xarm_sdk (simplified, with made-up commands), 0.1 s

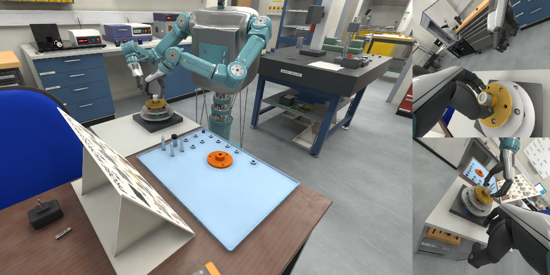R 461 -260 114, 0 1 -100, 53 85 0, 30, tips 16 16 107, 16 78 108, 6 44 74. L 521 -75 136, 0 0 -100, -62 79 0, 42, tips 15 -19 124, 24 -75 126, 6 -75 125. Base. Camera 1172 682 514, -70 -48 -53, -58 81 3
right.set_servo_cartesian([461.3, -260.3, 114.3, 179.8, -0.2, 148.2])
right.set_gripper_position(261)
right.move_thumb(15.8, 16.2, 106.9)
right.move_index(16.1, 77.9, 107.6)
right.move_middle(6.1, 43.7, 74.3)
left.set_servo_cartesian([521.4, -75.5, 136.2, 179.9, 0.0, -141.8])
left.set_gripper_position(370)
left.move_thumb(15.0, -18.6, 124.5)
left.move_index(24.0, -75.4, 125.7)
left.move_middle(5.9, -75.3, 125.3)
base.move(0.0, 0.0, 0.0)

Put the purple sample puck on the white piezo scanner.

right.set_gripper_position(264)
right.move_thumb(15.7, 16.2, 106.9)
right.move_index(16.1, 77.8, 107.7)
right.move_middle(6.2, 43.7, 74.4)
left.set_servo_cartesian([521.4, -75.5, 137.2, 179.9, 0.0, -141.8])
left.set_gripper_position(375)
left.move_thumb(15.1, -18.4, 124.5)
left.move_index(23.4, -75.1, 125.7)
left.move_middle(5.8, -75.8, 125.2)
